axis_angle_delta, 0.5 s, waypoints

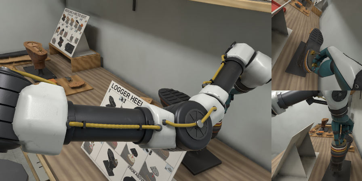R 464 -640 238, 0 0 -100, 92 39 1, 9, tips 15 34 125, 24 59 126, 6 58 125, -10 43 56, -22 42 51. Base. Camera -267 -396 658, 90 4 -44, 7 -100 4

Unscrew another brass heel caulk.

position: 0.0 0.1 0.0; rotation: 0.00 0.02 -1.00 19.1; gripper: 0.8; thumb: -0.1 -0.1 0.0; index: 0.0 0.1 0.0; middle: 0.0 0.1 0.0; ring: 0.0 0.0 0.0; little: 0.1 -0.1 0.1
base: 0.0 0.0 0.0
